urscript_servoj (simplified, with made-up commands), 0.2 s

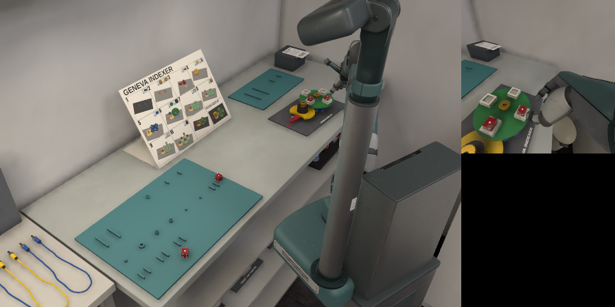R joints 43 37 88 10 43, 600 -450 116, 47 13 -87, 24 -97 -1, 15, tips 15 26 124, 16 68 125, 7 43 74. Torso joints 592. Base. Camera -500 712 960, 68 -42 -60, -53 -85 -1
servoj([0.7442, 0.6440, 1.5364, 0.1694, 0.7588])
rq_move(215)
set_thumb([0.015, 0.026, 0.124])
set_index([0.016, 0.068, 0.125])
set_middle([0.007, 0.043, 0.074])
set_torso([0.592])
set_base([0.000, 0.000, 0.0000])

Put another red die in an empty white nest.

servoj([0.7460, 0.6397, 1.5417, 0.1672, 0.7583])
rq_move(214)
set_thumb([0.015, 0.025, 0.124])
set_middle([0.007, 0.043, 0.075])
set_base([-0.013, 0.000, 0.0015])
